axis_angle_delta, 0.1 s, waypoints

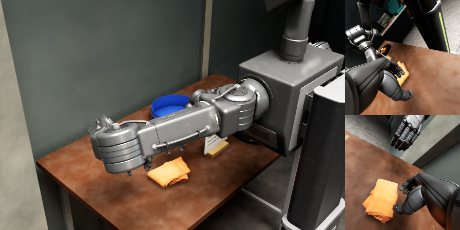R 373 115 105, 0 -1 -100, 51 86 0, 36, tips 13 15 105, 18 64 105, 3 64 105, -10 64 102, -23 66 92. L 345 305 138, 0 -1 -100, 28 96 -1, 44, tips 13 -11 105, 17 -67 105, 3 -68 105, -11 -68 102, -24 -70 92. Base. Camera -434 938 952, 60 -60 -52, -70 -71 1

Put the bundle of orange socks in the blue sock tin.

right position: -0.9 0.9 -0.4; rotation: 0.31 0.04 -0.95 1.5; gripper: 3.7; thumb: 0.0 -0.1 0.0; index: 0.0 0.1 -0.1; middle: 0.0 0.0 0.0; ring: 0.0 0.0 0.0; little: 0.0 -0.1 0.0
left position: 0.1 1.2 0.1; rotation: 0.55 0.19 0.81 0.8; gripper: 4.5; thumb: 0.0 0.0 0.0; index: 0.0 -0.1 0.0; middle: 0.0 0.0 0.1; ring: -0.1 0.1 0.1; little: 0.0 0.0 0.0
base: 0.1 0.1 0.0
